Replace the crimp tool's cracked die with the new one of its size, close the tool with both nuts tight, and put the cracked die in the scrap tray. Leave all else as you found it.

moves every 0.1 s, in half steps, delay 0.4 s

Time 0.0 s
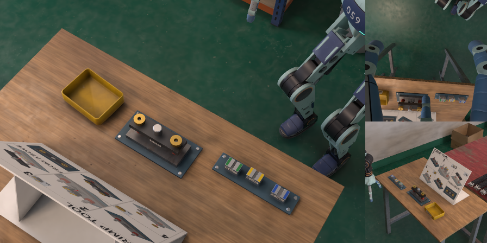C560 R551743479500600500554500416142t500418647i571541647m429541647e610617491

hold
B503499505
B510496517
B520492532
B530489547
B538487559
B543485567
B544485569
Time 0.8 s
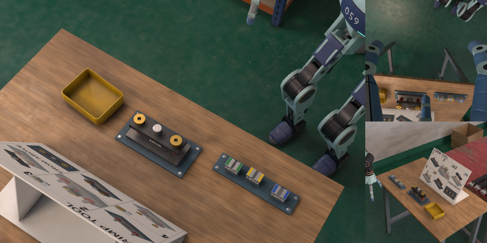C560 R550742475499600500557500418142t500418647i571541647m429541647e608617491

B542486567
B539487562
B534488554
B525491541
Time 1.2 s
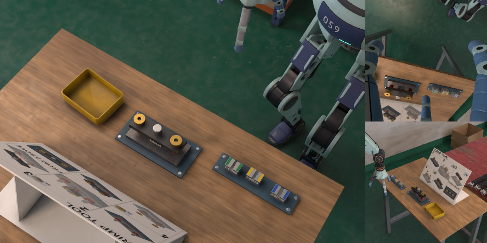C560 R538743456500600500571500429142t500418647i571541647m429541647e594617482

B515494526
hold
hold
hold
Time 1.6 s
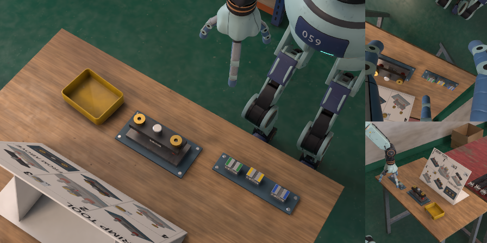C560 R530743434500600500582500443142t500418647i571541647m429541647e581617470

hold
hold
hold
hold
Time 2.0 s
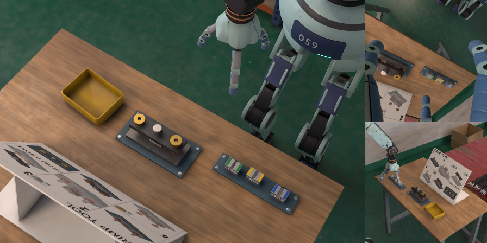C560 R530743431500600500584500445142t500418647i571541647m429541647e578617467

R498502499500506500500t500501500i499500500m501500500
R490508489500532500500t500504501i494497502m506497502
R481514481500562500500t500516505i479488506m521488506
R474522474500586500500t500504500i497498500m503498500
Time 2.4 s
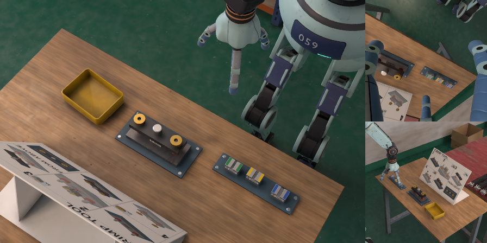C560 R530743431500600500584500445142t500418647i571541647m429541647e578617467

R469526469500600500500t500507499i496497498m504497498
R468526468500606500500t500503497i500500496m500500496
R468526468500606500500t500507498i496498497m504497497
R469526469499606502500t500508499i493496499m507496499
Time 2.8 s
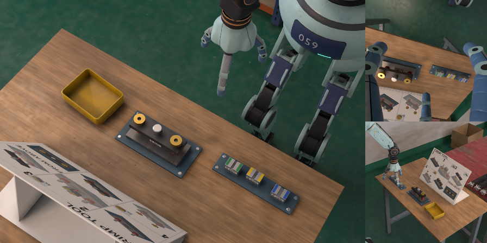C560 R527745428500600500562500421125t500427649i560535650m440535650e576618465

R469524469499606502500t500504501i494497501m505497501
R469524469499606502500t500517501i476486500m524487500
R470524468500606500500t500505500i492495500m508496500
R472526466500608500500t500506499i492495499m508496499
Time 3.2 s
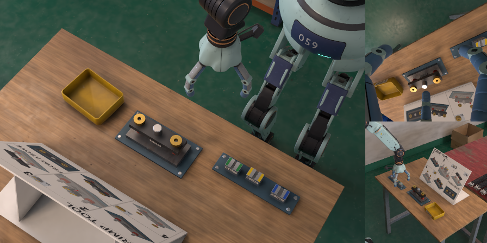C560 R521751421500600501488501401117t500433647i557533647m443533647e568623458

R470526468499608502500t500502499i497498499m504498499
R470524468499606502500t500506499m504498499
R470524468499606502500t500508500i491495500m508495500
R469526469499606502500t500510500i496498500m504497500
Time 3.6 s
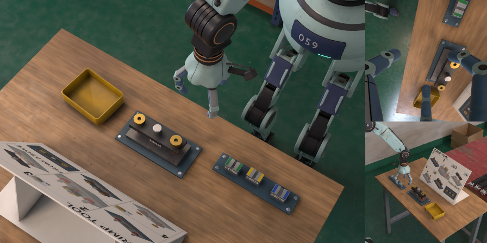C560 R514756415501600501420501440086t500444647i542524647m458525647e561629452

R469526469499606502500t500512500i491495500m509495500
R469524469497606501500t500512500i495497500m509494500
R471522471498602499500t500512500i491495500m510494500
R474520474500592500500t500512500i495497500m504497500
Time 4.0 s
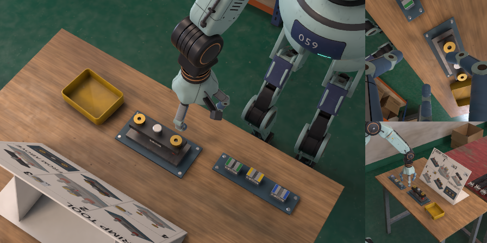C560 R507761407500600501401500516075t500450647i537521647m462522647e555635446

R478518479499574502500t500505500i495497500m504498500
R487510490499542502500t500505500i496497500m503498500
R495502497t500510497i486492495m514492495
R500500500500502500500t500503500i498499500m502499500
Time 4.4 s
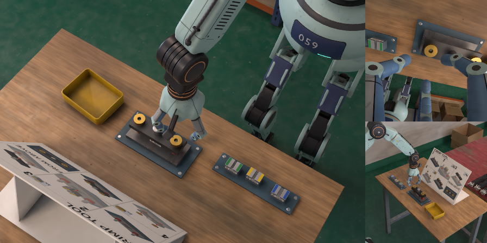C560 R501767401501600500440501580052t500465647i530517647m472516647e550643441

Rt500510496i487493495m513493495
R500502500t500496501i505503502m495503502
R498514499500502500500
R498528496
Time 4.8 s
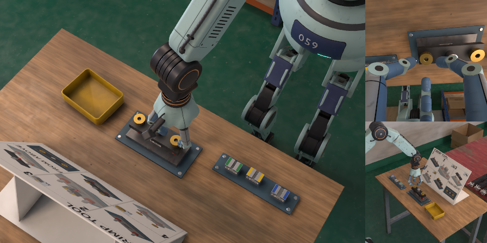C560 R499768399500600500463500593032t500475645i521512645m479512645e547646440

R498532496500502500500
R497526498
R500524500
R502520501
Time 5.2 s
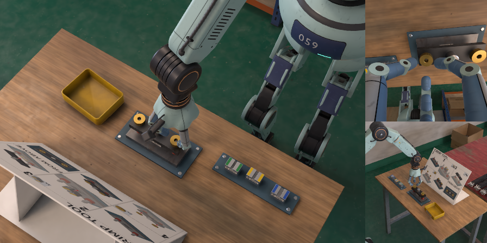C560 R499770399501600500464500593036t500473646i522513646m478513646e547647439

R502512501
hold
hold
R500502500
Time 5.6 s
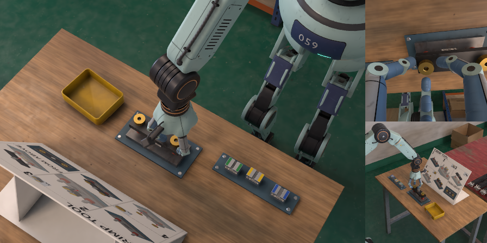C560 R498776398501600500465500594040t500472646i524514646m476514646e545651437

Rt500504500i496498500m504498500
hold
Rt500504500
Rt500504500i496498500m504498500
Rt500504500i496498500m504498500
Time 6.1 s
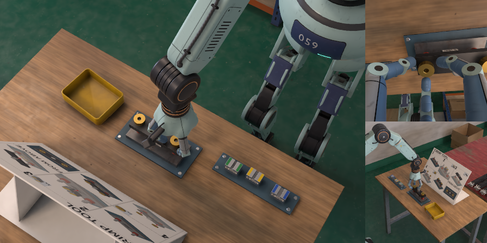C560 R498778398501600500465500594040t500472646i524514646m476514646e544652437

Rt500504500i496498500m504498500
Rt500504500i496498500m504498500
Rt500502500i501500500m499500500
Rt500506497i491494495m509495495
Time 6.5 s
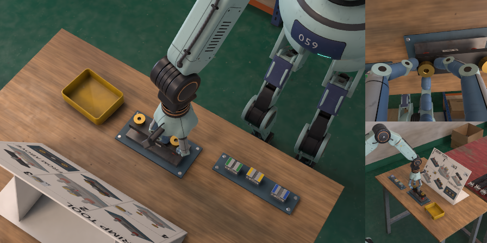C560 R498778398501600500465500594029t500477646i520512646m481511646e544652437

Rt500514493i482489489m518489489
Rt500519490i475485484m525485484
R498500499500494500500i476486485m524486485
R498502499500488500500
R498502499499486502500i477487486m524488486
R498502499499486502500
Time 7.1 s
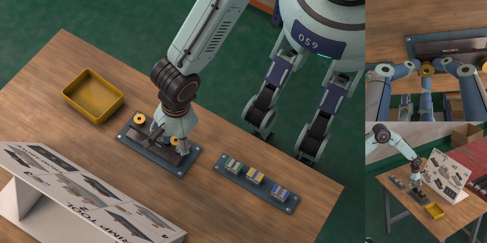C560 R498778398501600500465500594023t500481646i517510646m483510646e544652437

R498502499502486501500
R498502499502486501500
R498502499500486500500
R498502499500486500500i480485487m527491485
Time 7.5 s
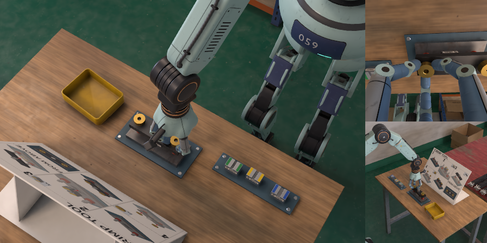C560 R498778398500600500459500591021t500481645i516510645m483508645e544652437

R500502500500486500500
R500502500500484500500
R500504500500484500500i481483487m528493485
R500504500500486500500
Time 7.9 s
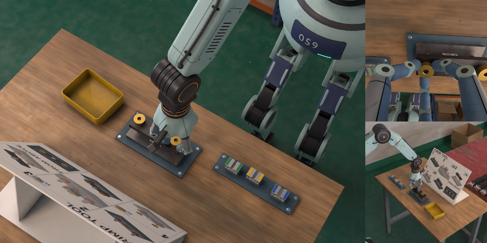C560 R498778398500600500450500586021t500482645i514511645m482507646e544652437

R500502500500486500500i483482487m529495485
R498502499500484500500
R498504499499484502500i483480487m530496485
R498504499499484502500
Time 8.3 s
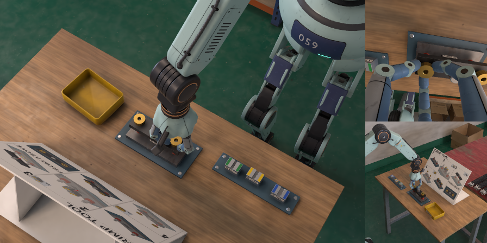C560 R498778398500600500441500581021t500481645i513512645m481506646e544652436

R499502497500484500500t499518491i484479487m530497485
R498502496500486500500t499518491i484478486m530498485
R499502497500486500500
R499502497500484500500t499518491i486476486m531499485
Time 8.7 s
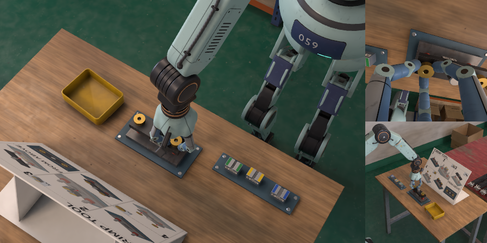C560 R498778398500600500433500574021t500481645i513513645m481506645e544652437

R498502499500484500500
R498502499500484500500t499518491i486475486m531500485
R498502499500484500500
R498502499500484500500t499518490i486474485m530499484
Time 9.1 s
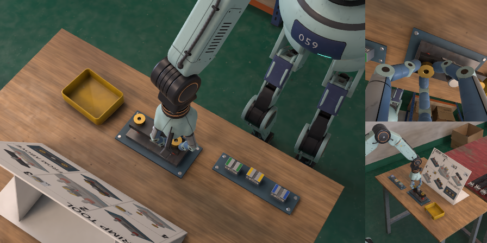C560 R498778398500600500426500567021t500482645i513513645m482506645e544652436

R499502497500484500500
R498502496500482500500t499518490m526494485
R499504494500478500500t499519490i481480485m522490487
R499502494499474502500t499518491i477488487m515484490
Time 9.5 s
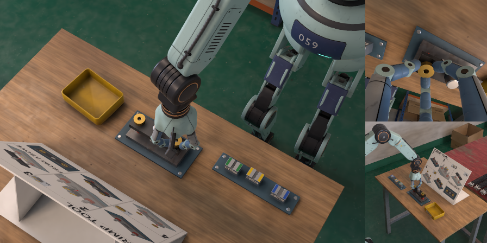C560 R498778398500600501419500559021t500481646i514512645m484509646e544652436

R496502495499466502500t499518491i476492488m512482490
R498502496500460500500t499518491i476495488m511479490
R499500497500452500500i477497489m511478489
R499500497500450500500t500519490i477497489m512477488
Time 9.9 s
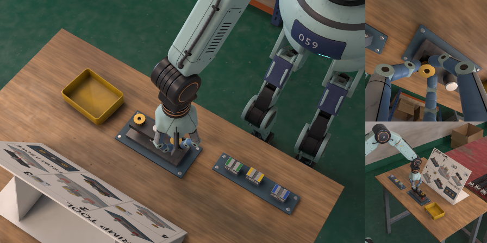C560 R498778399500600501412500548022t500482645i520501644m493517643e544652436

R500502500500468500500t500519490i478497489m514476487
hold
Ri481497490m517476486
Ri481497491m517475486
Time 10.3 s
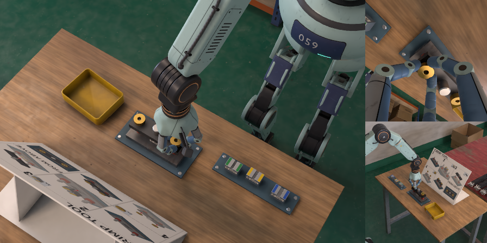C560 R498778398500600500402500520021t500481646i517501644m490517644e544652436

R502502504501492498500t500518490i483499492m514475487
R501500506501454498500t500516492i485501494m511475490
R503498507500414500500t500514493i488503496m509476491
R502498508500394500500i492503497m510479491
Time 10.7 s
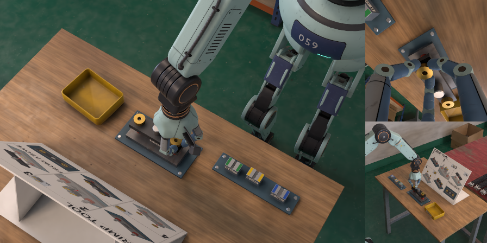C560 R498778397500600500400500507020t500481646i515503644m487515645e544652436

R501500506501390498500t500510496i495503499m509486494
R498500503501390498500i495496497m514494494
R496500502500390500500i497491497m515501495
R497500501500392500500t499509496i497490496m516500494
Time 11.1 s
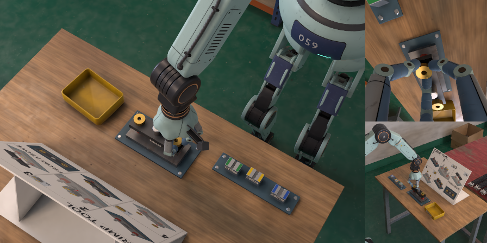C560 R498778397500600500403500475021t500480646i513507645m482510646e545652436

R497500501500392500500
R498500499500392500500
R499500497500392500500t499509496i491493496
R499500497500392500500
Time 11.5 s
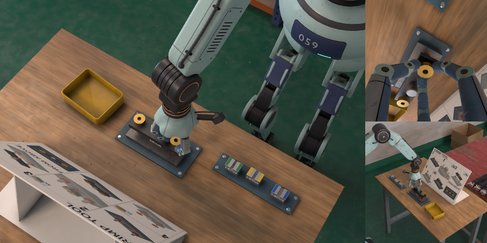C560 R499777398500600500453500412023t500481646i514512646m480504646e545652437

R499500497500392500500t499509496m512497495
R501500498500392500500
R501500498500392500500
R501502498500392500500
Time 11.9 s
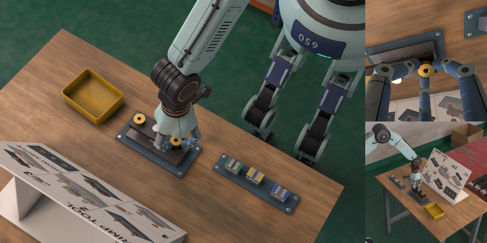C560 R498777398500600500531500405023t500481646i517510646m482507646e544652437

R500502500500392500500t499509496i490492495m511497495
R500500500500394500500
R500500500500400500500t499507497i492494496m509498496
R500500500499436502500t500502499i497498499m503499499
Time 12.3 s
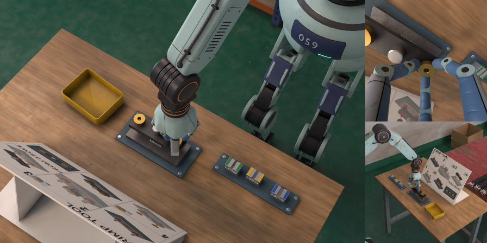C560 R498777398500600500590500457023t500481646i518510646m483508646e544652437

R500502500499478502500t500499500i501501500m499500500
R500502500500496500500t500496500i503501500m497501500
Rt500495500i504502500m496502500
hold
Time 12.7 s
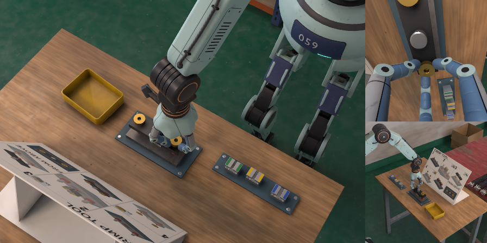C560 R498777398500600500594500534023t500481645i518510646m483508646e544652437

Ri503502500m497502500
Ri503502500
Ri502501500
hold
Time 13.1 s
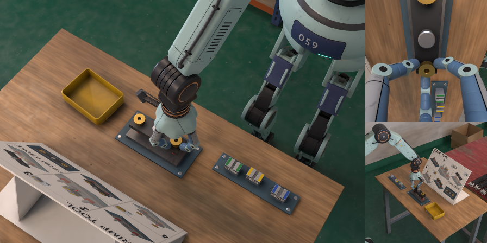C560 R498778398500600500590500543029t500478645i520512646m480509646e545652437

hold
R500490500500550500500
R500482500500600500500
R500486500498616499500t500499500m500501500
R500494500498618499500t500498501m499502500
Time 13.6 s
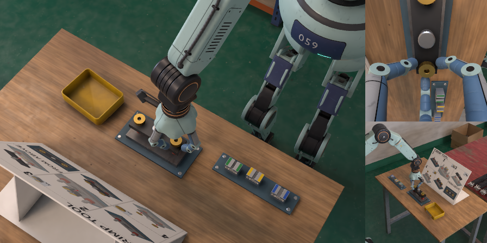C560 R498778398500600500590500543035t500476645i523514646m478511646e545652437

R500498500500620500500
R500500500500620500500m499501501
R501500498500620500500
R500500500501618498500
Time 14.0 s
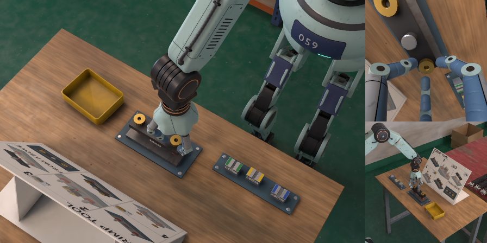C560 R498775398500600500599500486035t500475645i523514646m478511646e545650437

R500500500501618498500
R498500499500620500500
R500500500500620500500
R499498502500618500500t500499500
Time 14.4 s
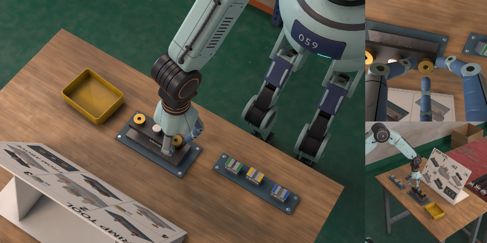C560 R498775398499600500551500414037t500474646i523514646m476513647e545650437

R499498502500620500500
R500500500500620500500
R500500500500620500500
R500500500500618500500
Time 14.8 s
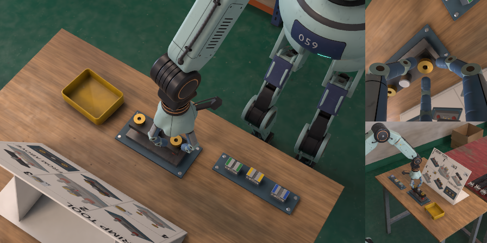C560 R498775398500600500465500406037t500474646i523514646m476513647e545650437

R500500500500618500500
R502502501500618500500
R502500501500620500500
R500500500500620500500
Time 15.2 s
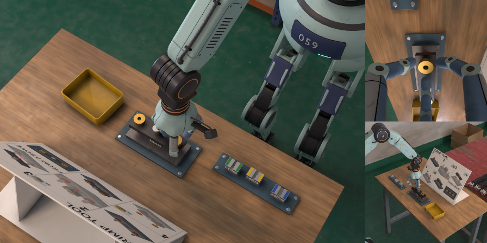C560 R498775398500600500405500469038t500473646i523514646m476513647e545650437

R500500500500618500500
R500500500500620500500
R499498502500620500500
R499500502500620500500
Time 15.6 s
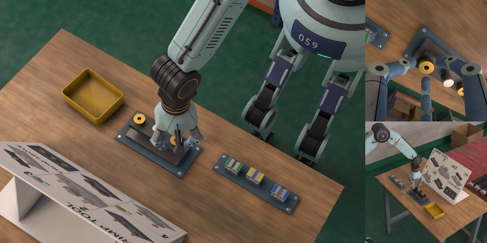C560 R498775398501600500416500554038t500473646i523514646m476513647e545650438

R500508500500618500500
R501514498502610501500t500505500i496498500m505498500
R501512498502570501500
R500504500500524500500i496497500m505497500
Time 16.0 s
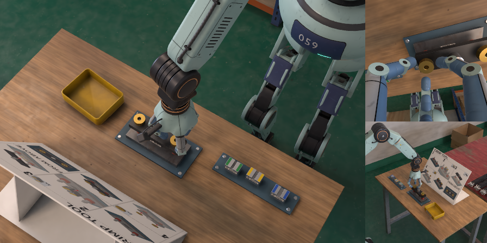C560 R498775399501600500490500599038t500473646i523514646m476513647e545650438

R500500500t500505500i496497500m505497499
R500500500500500500500i496497500m505497499
Rt500505500i496498500m503499500
Rt500501499i498499499m502499499
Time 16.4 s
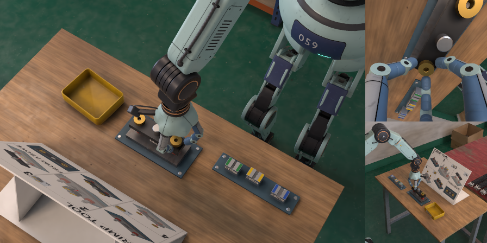C560 R498777398500600500560500580032t500476646i521513646m479512647e545651437

Rt500504498i493496497m507496497
Rt500506497i491495495m510494495
hold
R500500500500492500500
R500500500500450500500m509495496
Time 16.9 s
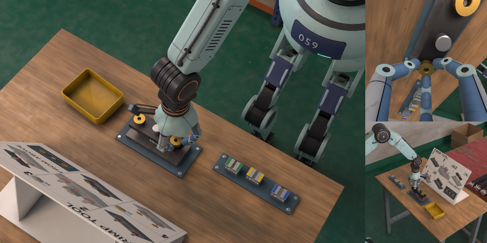C560 R498777398500600500561500579025t500480647i518510647m482510647e545651437

R500500500500406500500
R500498500500386500500t500507497
R500498500500380500500i491494496m511495495
R500500500500380500500t500509496i490493495m513494494
R500500500500380500500
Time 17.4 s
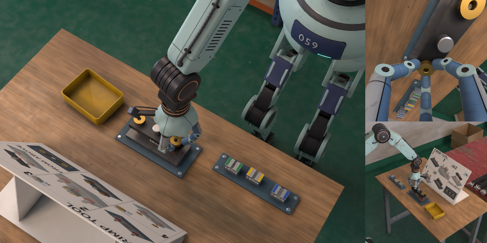C560 R498777399500600500548500588023t500480646i517510646m483509647e545651437

R500500500500382500500
R498500499500380500500i489493495
R498500499500380500500
R500500500498380499500
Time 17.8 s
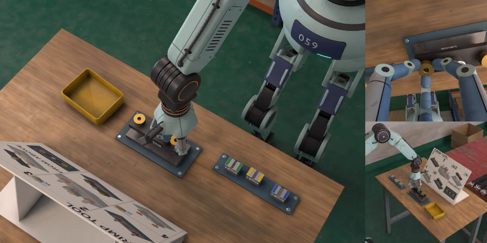C560 R498777398500600500463500593023t500481646i517510646m483509647e545651437

R500500500498380499500
R500500500500382500500
R500500500500382500500
R500500500500380500500
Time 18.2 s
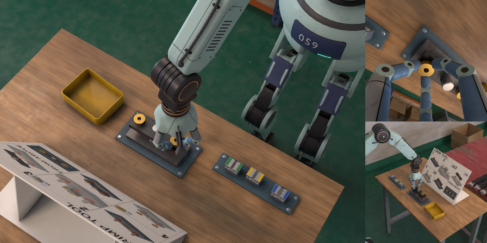C560 R498777398500600500405500530022t500481646i517510646m483509647e545651437

R500500500500380500500
R500500500500380500500m514495493
R500500500500382500500
R500502500500382500500
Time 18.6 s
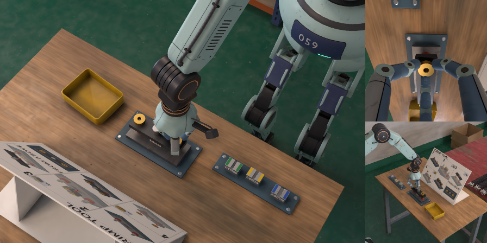C560 R498777398500600500417500445022t500481646i517510646m483509647e545651437

R500500500500382500500
R500500500500382500500
R500500500499382502500
R500500500499382502500
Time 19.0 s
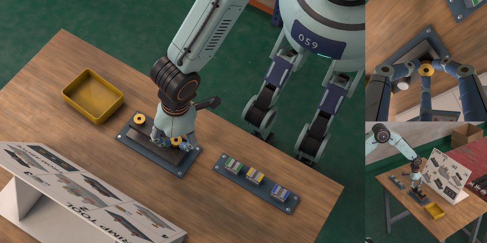C560 R498777398500600500492500400022t500481646i517510646m483509646e545651437

R500500500502380501500
R500500500502380501500
R500500500500380500500
R500500500500390500500t500506498i491495496m510496496
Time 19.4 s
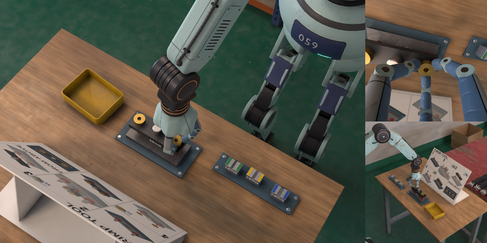C560 R498777398500600499572500431022t500481646i517509646m484509646e545651437

R500500500500432500500t500502499i497498499m503498499
R500500500500476500500t500499500i501500500m499501500
Rt500497500i503502500m497502500
Rt500495500i504502500m496503500
